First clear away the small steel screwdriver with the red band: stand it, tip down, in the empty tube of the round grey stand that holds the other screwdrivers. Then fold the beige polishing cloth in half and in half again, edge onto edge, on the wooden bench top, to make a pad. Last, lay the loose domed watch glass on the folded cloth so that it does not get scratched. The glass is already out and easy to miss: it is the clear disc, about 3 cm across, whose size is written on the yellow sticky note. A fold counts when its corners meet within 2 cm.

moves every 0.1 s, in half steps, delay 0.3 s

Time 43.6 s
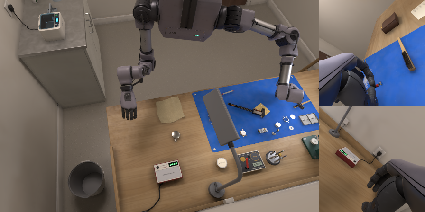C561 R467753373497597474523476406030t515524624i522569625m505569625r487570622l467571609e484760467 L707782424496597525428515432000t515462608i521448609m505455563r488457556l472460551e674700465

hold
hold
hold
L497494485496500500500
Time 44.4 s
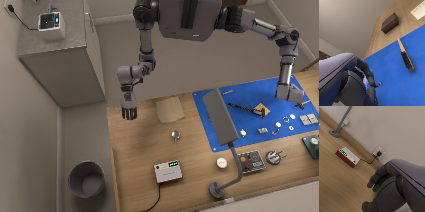C561 R467753373497597474523476406030t515524624i522569625m505569625r487570622l467571609e484760467 L706782422496597524428514432000t515462608i521448609m505455563r488457556l472460551e675700465

L471468408473514515500
L463470397470520525500
L457478396469526531500
L450480397465530533500
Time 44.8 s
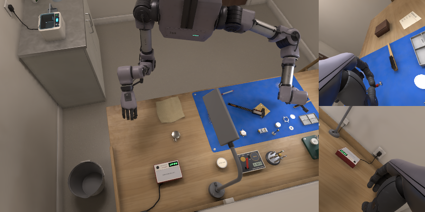C561 R467753373497597474523476406030t515524624i522569625m505569625r487570622l467571609e484760467 L703777409494599513425505434000t515462608i521448609m505455563r488457556l472460551e675699462

L452476400464532532500
L460472407466534529500
L463470411464534528500
L466470417462536527500
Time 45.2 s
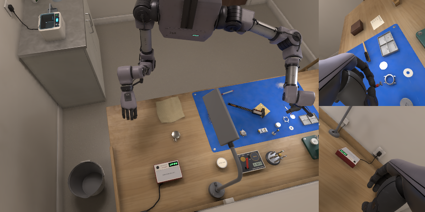C561 R467753373497597474523476406030t515524624i522569625m505569625r487570622l467571609e484760467 L693771387475596493417475450000t515462608i521448609m505455563r488457556l472460551e674698458

L471472424461536524500
L473474428461534522500
L477478435460532519500
L477480439455532516500
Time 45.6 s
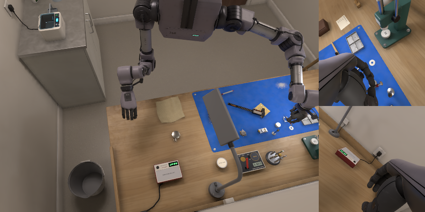C561 R467753373497597474523476406030t515524624i522569625m505569625r487570622l467571609e484760467 L684765368452585479416449481000t515462608i521448609m505455563r488457556l472460551e674697455

L477484446454532513500
L479486452452530508500
L477486455451526505500
L478486461450524500500
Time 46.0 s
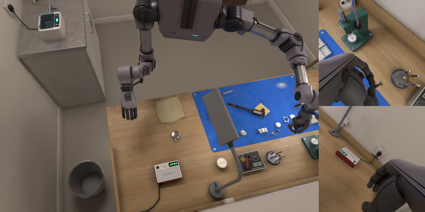C561 R467753373497597474523476406030t515524624i522569625m505569625r487570622l467571609e484760467 L678759353435570470424437519000t515462608i521448609m505455563r488457556l472460551e674697454

L481486464448522494500
L482484470447518489500
L486482476447514484500
L492484482451508477500
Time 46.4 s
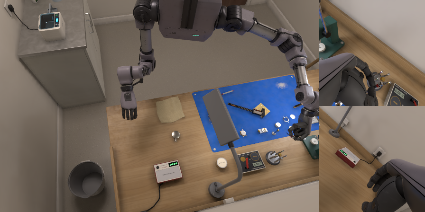C561 R467753373497597474523476406030t515524624i522569625m505569625r487570622l467571609e484760467 L673755343425555463434448554000t515462608i521448609m505455563r488457556l472460551e674699454

L495482484452502476500
L496474486451492482500
L498468487451482489500
L490468492453476499500
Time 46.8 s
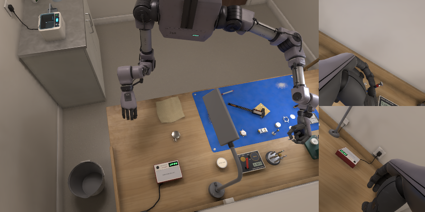C561 R467753373497597474523476406030t515524624i522569625m505569625r487570622l467571609e484760467 L670750337427549452438481576000t515462608i521448609m505455563r488457556l472460551e674699456

L484472496452472508500
L482476499455468512500
L483478502457464515500
L486482504462462520500
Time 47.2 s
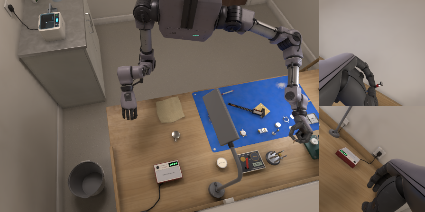C561 R467753373497597474523476406030t515524624i522569625m505569625r487570622l467571609e484760467 L669743333437534430429513569000t515462608i521448609m505455563r488457556l472460551e674700459

L485488506466460525500
L487494507472458526500
L492498507477458526500
L494506506480456528500
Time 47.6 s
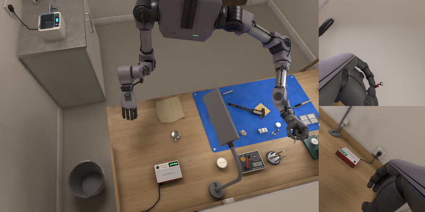C561 R467753373497597474523476406030t515524624i522569625m505569625r487570622l467571609e484760467 L667737333457504410413523543000t515462608i521448609m505455563r488457556l472460551e669714462

L495514509486454529500
L496524511493452528500
L498534515501452528500t501495498i500506496
L499544518510454528500
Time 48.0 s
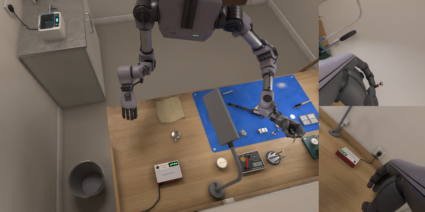C561 R467753373497597474523476406030t515524624i522569625m505569625r487570622l467571609e484760467 L666736334488481402401510510000t515462608i521448609m505455563r488457556l472460551e657731461

L499552522515454527500
L500554525520458525500
L499552527522464522500
L500548525522470519500
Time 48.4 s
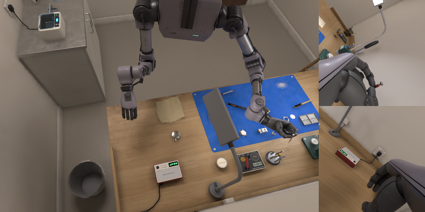C561 R467753373497597474523476406030t515524624i522569625m505569625r487570622l467571609e484760467 L667743338526483405404490476000t515462608i521448609m505455563r488457556l472460551e644743455

L497540521519476515500
L496528516515484510500
L499520511510488508500
L501510507
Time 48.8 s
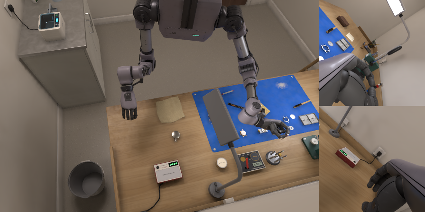C561 R467753373497597474523476406030t515524624i522569625m505569625r487570622l467571609e484760467 L668755344552504415417481448000t515462609i521448609m505455563r488457556l472460551e635747450

L499502502502498501500
hold
hold
L499500490
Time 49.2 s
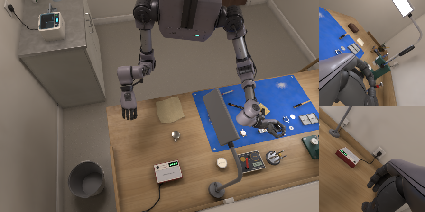C561 R467753373497597474523476406030t515524624i522569625m505569625r487570622l467571609e484760467 L667760347559513420423480439000t515462609i521448609m505455563r488457556l472460551e633748448

L496500482
L493502471
L490504465t501494497i500505498
L489504457
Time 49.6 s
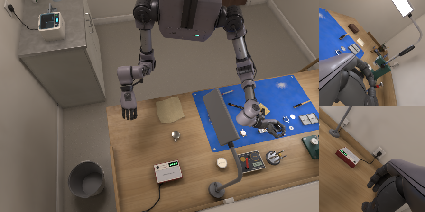C561 R467753373497597474523476406030t515524624i522569625m505569625r487570622l467571609e484760467 L667760346559514421423481439000t515462609i521448609m505455563r488457556l472460551e632748447

L488504455
L490510460
L491514470
L495516481
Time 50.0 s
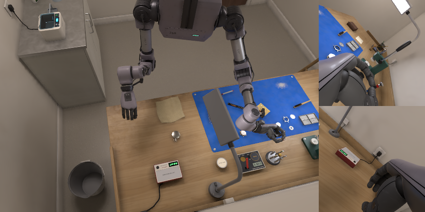C561 R467753373497597474523476406030t515524624i522569625m505569625r487570622l467571609e484760467 L666761339559514421423481439000t515462609i521448609m505455563r488457556l472460551e627749441

L497514489
L498508495
hold
hold
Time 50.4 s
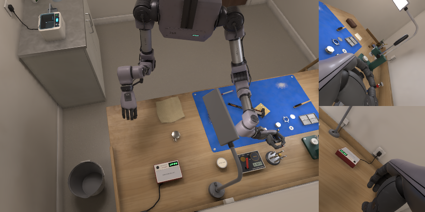C561 R467753373497597474523476406030t515524624i522569625m505569625r487570622l467571609e484760467 L664764332559514421423481439000t515462609i521448610m505455563r488457556l472460551e621749434

L500502500
L500504500
L500506500497500501500
L500508500496500500500
L500508500496500500500
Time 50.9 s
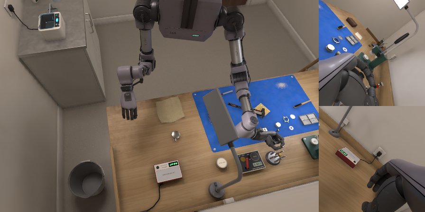C561 R467753373497597474523476406030t515524624i522569625m505569625r487570622l467571609e484760467 L664765331559514421423481439000t515462609i521448610m505455563r488457556l472460551e621749433

L500508500
L500506500
L500504500
L500504500
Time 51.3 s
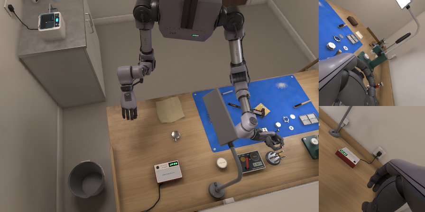C561 R467753373497597474523476406030t515524624i522569625m505569625r487570622l467571609e484760467 L664766331559512420423479440000t515462609i521448610m505455563r488457556l472460551e620749433

L500504500
L500504500
L500504500
L500504500
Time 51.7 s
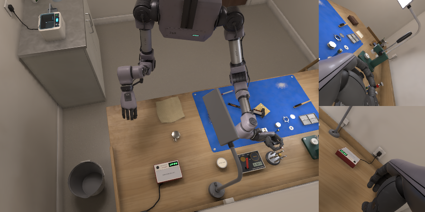C561 R467753373497597474523476406030t515524624i522569625m505569625r487570622l467571609e484760467 L664767331559512420423479440000t515462609i521448610m505455563r488457556l472460551e620749433

L500504500
L500504500
L500500500
hold
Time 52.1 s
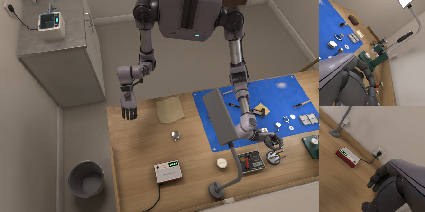C561 R467753373497597474523476406030t515524624i522569625m505569625r487570622l467571609e484760467 L664768331559511420423479440000t515462609i521448610m505455563r488457556l472460551e619749433

hold
hold
hold
hold
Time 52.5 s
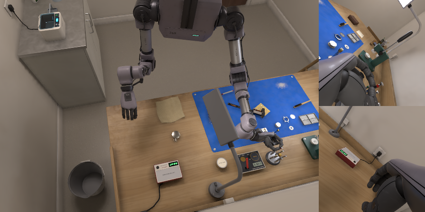C561 R467753373497597474523476406030t515524624i522569625m505569625r487570622l467571609e484760467 L664768331559512420423479440000t515462609i521448610m505455563r488457556l472460551e619749433

hold
L498504499t501493497
L497508501499500497500
L497510501
L500510500
L503510499
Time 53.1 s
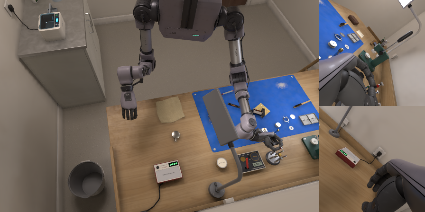C561 R467753373497597474523476406030t515524624i522569625m505569625r487570622l467571609e484760467 L664769331559511420423479440000t515462609i521448610m505455563r488457556l472460551e619749433

L500510500
L499510502
L500508500
L500506500
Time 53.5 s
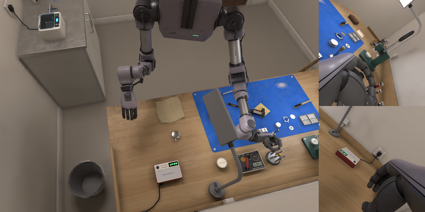C561 R467753373497597474523476406030t515524624i522569625m505569625r487570622l467571609e484760467 L664771331559511420423480440000t515462609i521448610m505455563r488457556l472460551e618749433

hold
L500504500
L500504500
L500504500
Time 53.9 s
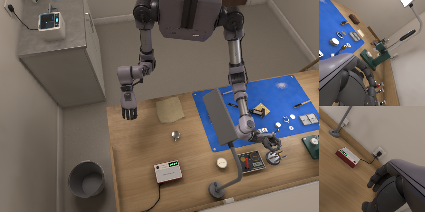C561 R467753373497597474523476406030t515524624i522569625m505569625r487570622l467571609e484760467 L663772331559510420423480440000t515462609i521448610m505455563r488457556l472460551e617749433

hold
L500500500
hold
hold
